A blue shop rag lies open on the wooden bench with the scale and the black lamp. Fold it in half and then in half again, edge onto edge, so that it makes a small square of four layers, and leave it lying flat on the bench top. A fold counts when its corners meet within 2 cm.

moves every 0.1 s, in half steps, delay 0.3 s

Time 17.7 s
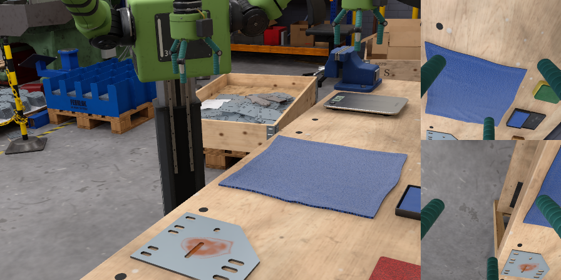C520 R483568532500600500598500522102e414507542 L584559552500600500597500522102e587504622

hold
R500504500 L500504500
R500516500e500516500 L500516500e500516500
R500534500e500534500 L500534500e500534500
R500552500e500550500 L500552500e500550500
R500564498e500558498 L500564500e502558500
R500564500e500558498 L500564500e502558500
R500560500e500558498 L500562500e502556500
R500552500e500554500 L500552500e500552500
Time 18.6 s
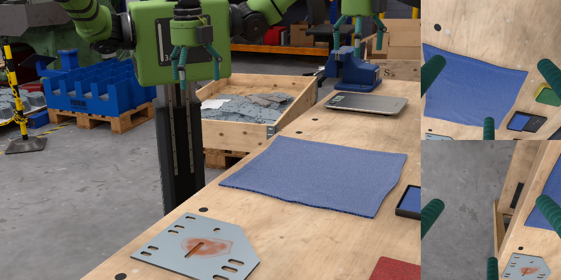C520 R483573532500600500598500522102e414512541 L583564552500600500597500522102e587509622

R500552500e500554500 L500552500e500552500
R500552500e500552500 L500550500e500552500
R500550500e500552500 L500550500e500552500
R500542500e500548502 L500542500e498550500
R500528500e501536504 L500528500e498538500
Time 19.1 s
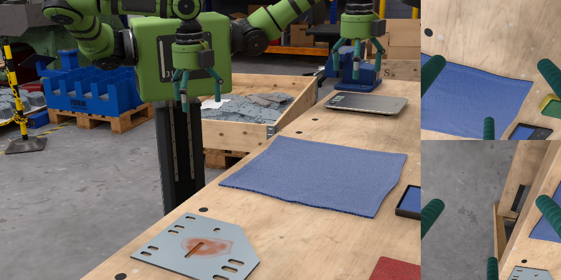C520 R483586532500600500598500522102e414524541 L583577552500600500597500522102e588521622

hold
hold
hold
hold
hold
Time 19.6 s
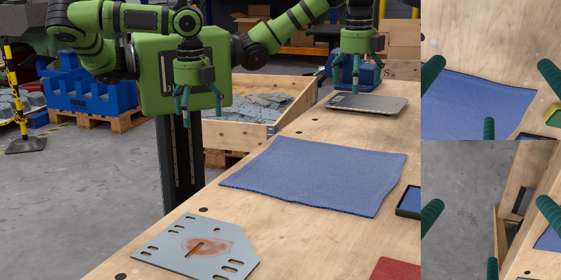C520 R483594532500600501598500522102e414533542 L584585552500600500597500522102e587530622

R514506469500492500484 L463506509500496500483
R531508437500484500467 L426510516500490500467
R543514413500478500500 L397514524500488500500
R543516406500476500475 L390516523500486500466
R543518406498476500500 L389518525500486500500
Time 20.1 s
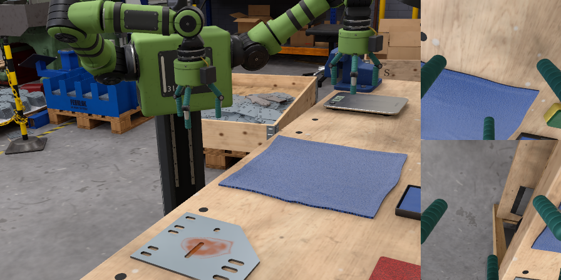C520 R484594530500600500597500524089e414533541 L581585553500600500597500524096e587530622

R546518408498476500478 L389520525500486502479
R546520408498476498500 L389522527500486502500
R543522413498478498500 L395522524500486502500e479480477
R529516438 L426516518e490492481
R516508468498492500500 Le500502488
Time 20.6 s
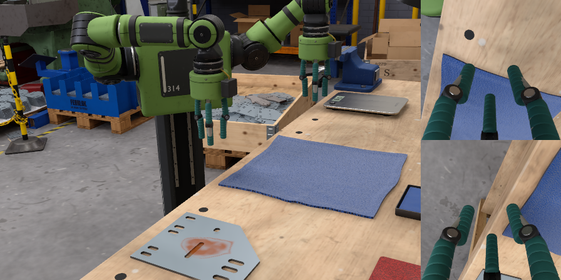C520 R494597510499600501591500541037e428541537 L557589558501600500594499533037e583524623

R506502491
L498500500500500502500
hold
hold
hold
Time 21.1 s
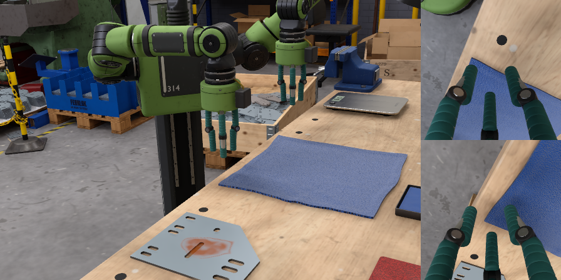C520 R499600500500600501587500549037e439547536 L546591561500600500592500538037e580522621

hold
hold
L504500501500498500500
L511498502498494500500
L522494506496490501500
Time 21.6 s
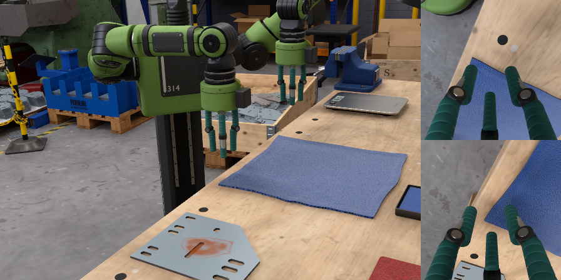C520 R499600500500600500587500549037e439547536 L545591561500600500592500538037e580522620

L530492509496486503500
L537490513494482503500
L543490514495478505500e521522545
L546492518493476507500e522526553
L551494521494474509500
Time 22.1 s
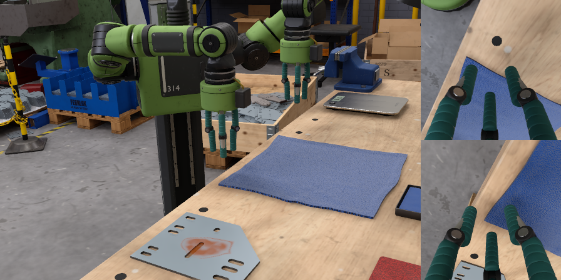C520 R498600500500600500587500549037e439547536 L549590562499600498590502544037e582523623

L550498525494472511500
L550502527494470513500
L544508526495470515500e529562556
L537516526495472517500
L527522523497476519500
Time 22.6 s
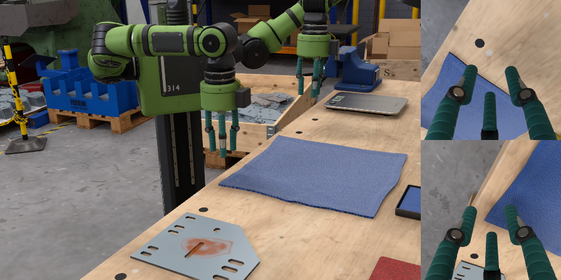C520 R498600500500600500587500549037e439547536 L559589566493599493580510560037e588530635

L518528519498480521500
L506532511498482523500e528594517
L494536503501488524500e529602501
L481536495502494524500e527604483
L470536489504500522500e524596467
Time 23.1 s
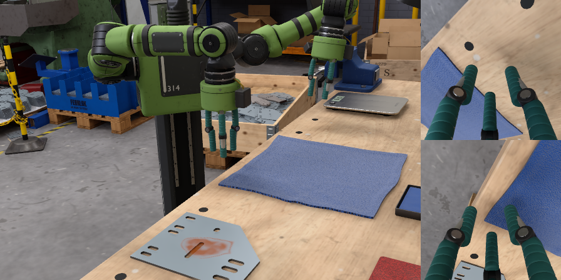C520 R499600500500600500587500549037e439547536 L566594572479597486563524574037e596551646

L460534481503504518500e517590452
L451530477505508513500e514582436
Re500496500 L444524472506514509500e510572421
L437518469505518505500e503556410
L435512467504520499500e498540405
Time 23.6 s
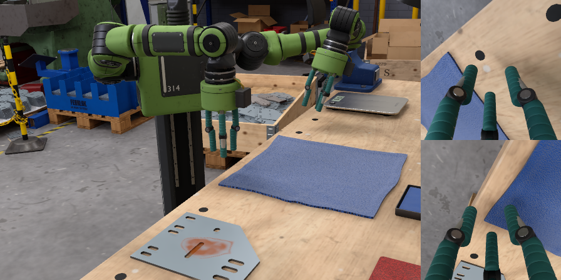C520 R499600500500600500587500549037e439547536 L561600570465593487558532575037e600568642

L435506469505522493500e493526400
L438500471504524487500e489510398
L442498472503524483500e486496403
L447494475501522482500e478484404
L453492478500520478500e478476415
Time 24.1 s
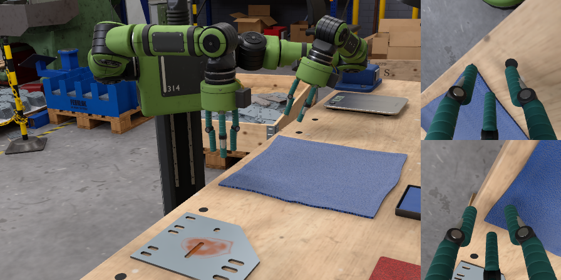C520 R499600500500600500587500549037e439547536 L548604563463593496567529568037e600580623

L458490481499518476500e475470419
L464490484499516474500e474464428
Re502500500 L471490487497514474500e474462438
L477490488498512476500e474460448
L484490489496510478500e478464459
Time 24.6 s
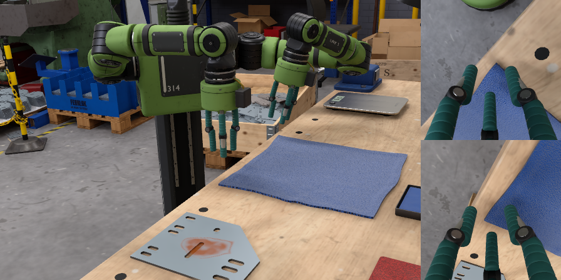C520 R499600500500600500587500549037e439547536 L537602558478598502581517556037e596577603

L488492490496508480500e479468465
L491492494497506484500e483472475
L493494495498504488500
L495496497499502492500
hold
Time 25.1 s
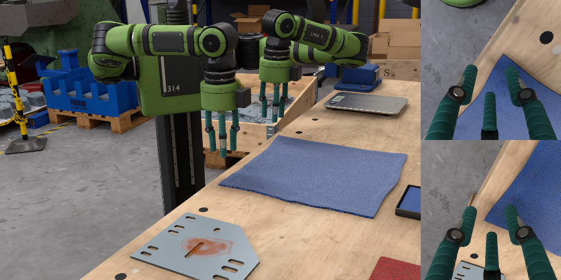C520 R499600500500600500587500549037e439547537 L533600556495600501587504549037e591569591

hold
hold
R501518494 L503518495e503500506
R502536487 L504534489e506500509
R503550481 L507550482e506504509
R504552479 L507550480e505514505
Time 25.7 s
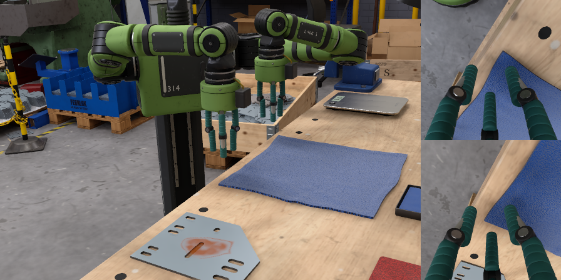C520 R499600500500600500587500549037e439547536 L532600555500600500588500548037e589566588

R501546486 L506546487
R501538494 L503536495
R500530500 L500532500
R500526500 L498526500
R500520500 L500520500
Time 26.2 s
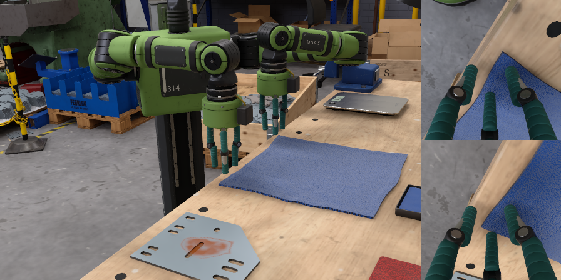C520 R499609497500600500587500549037e441552535 L533608552500600500588500548037e590568590

L500510500
hold
hold
R500508500
R500510500
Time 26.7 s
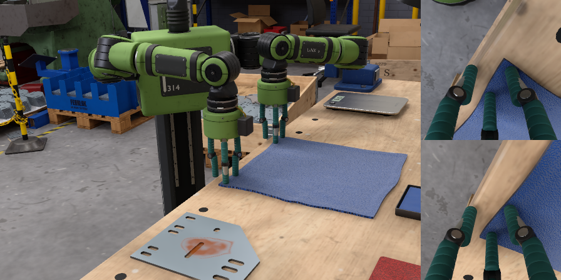C520 R499614497500600500587500549037e440554534 L533613552500600500588500548037e590570590

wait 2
R502508502500500500493 L501504496500500502492
R507506503500500500490 L500504490500500502490
R509506504500500502490 L500504488500500502490
R511506504502500502490 L499504486502500500490
R511506506 L499504486
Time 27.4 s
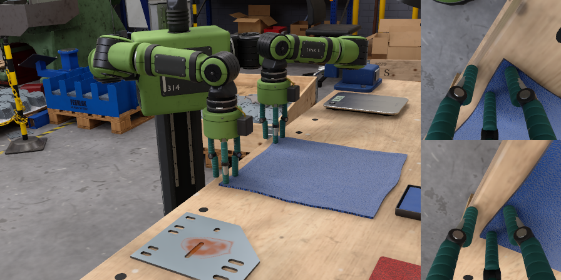C520 R499614497501600499587500548028e440554534 L533613552500600499588500548031e590570590

R511506504502500502497 L500504488502500500497
R509506504 L500504490
R507506503500500500500
R505506503500500500500
R502506502500500500493 L502504498500500500492
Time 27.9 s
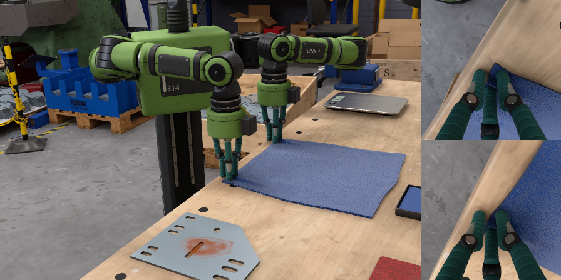C520 R501614498500600500588500548015e442554535 L533613549500600500588500548015e589570589

R502506502500500500493 L502504498500500500492
R500506500 L502504500
hold
hold
R500506500502500502500
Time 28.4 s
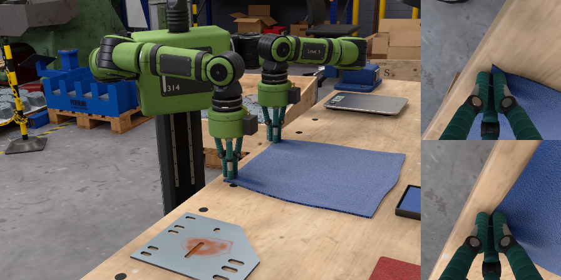C520 R502614498500600499588500548008e442554535 L533614549500600500588500548007e589570588

hold
hold
hold
hold
hold
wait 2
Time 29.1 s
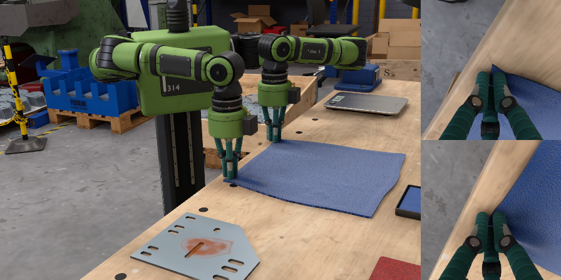C520 R502614498500600500588500548008e442555535 L533614549500600500588500548007e589570588

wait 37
R502502500 L502500500
R504478501 L502474498
R506446501 L503444495
R505412503498500500500 L499410496e491440496
R497390505498500498500 L496390501e488416500
R491378508495500495500 L491380506e483394509
R487374508493500493500 L489376508e478394512
R487376507488500492500 L489376508e475396517
